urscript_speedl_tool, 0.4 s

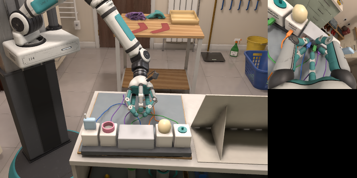R 24 601 799, -1 51 -86, -95 26 16, 40, tips 0 -28 147, 26 -9 147, 17 23 147, -17 23 146, -27 -9 146. Base. Camera 1560, 0 53 85, 100 0 0

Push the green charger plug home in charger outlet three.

speedl(in_tool([0.016, -0.006, -0.044, 0.00, 0.00, 0.00]), a=5)
rq_move(178)
set_thumb([0.000, -0.012, 0.000])
set_index([0.008, -0.003, 0.000])
set_middle([0.004, 0.007, 0.000])
set_ring([-0.005, 0.005, 0.000])
set_little([-0.008, -0.003, 0.000])
set_base([0.000, 0.000, 0.000])
